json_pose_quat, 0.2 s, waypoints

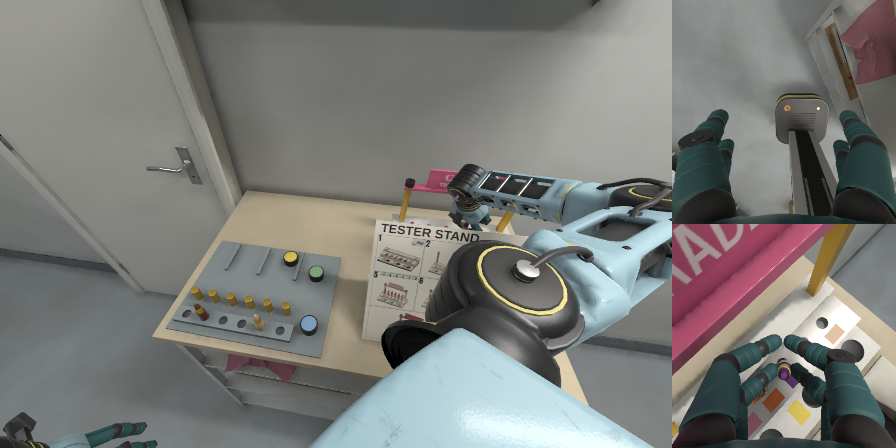R 158 -740 120, -13 -51 -85, -97 26 0, 1, tips 19 -10 129, 19 8 129, -19 14 131, -19 -13 131. L 383 149 119, 0 0 -100, 0 -100 0, 112, tips 19 66 131, 19 -66 131, -19 -66 131, -19 66 131. Base. Head -50 45. Camera 104 -65 664, 45 -55 -70, -77 -64 0
{"right": {"position": [0.158, -0.740, 0.120], "rotation": [0.216, 0.586, -0.763, 0.168], "gripper": 0.001, "thumb": [0.019, -0.010, 0.129], "index": [0.019, 0.008, 0.129], "middle": [-0.019, 0.014, 0.131], "ring": [-0.019, -0.013, 0.131]}, "left": {"position": [0.383, 0.149, 0.119], "rotation": [0.000, -1.000, 0.000, 0.001], "gripper": 0.112, "thumb": [0.019, 0.066, 0.131], "index": [0.019, -0.066, 0.131], "middle": [-0.019, -0.066, 0.131], "ring": [-0.019, 0.066, 0.131]}, "base": [0.000, 0.000, 0.000], "head": [-0.880, 0.778]}

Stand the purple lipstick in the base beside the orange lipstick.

{"right": {"position": [0.160, -0.743, 0.117], "rotation": [0.205, 0.586, -0.766, 0.167], "thumb": [0.019, -0.009, 0.129], "index": [0.019, 0.007, 0.129], "middle": [-0.019, 0.008, 0.129], "ring": [-0.019, -0.008, 0.129]}}
